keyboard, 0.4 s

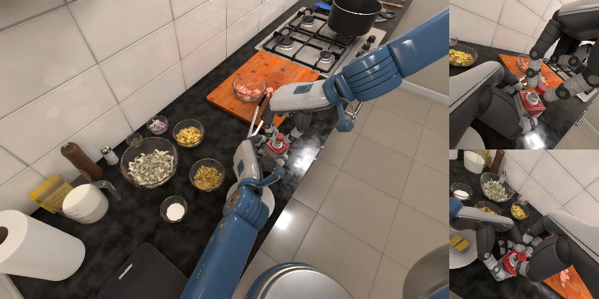R 162 522 414, -1 100 0, -87 -1 50, 18, tips 21 45 177, 34 83 178, 9 86 178, -15 61 79, -31 60 72. L 160 601 415, 72 46 51, 58 0 -82, 47, tips 23 -30 177, 30 -99 179, 6 -99 179, -17 -99 172, -40 -93 155. Camera 693, 0 82 57, 100 0 0

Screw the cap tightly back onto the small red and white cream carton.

R> a1 f2 w1 x15 L> x15
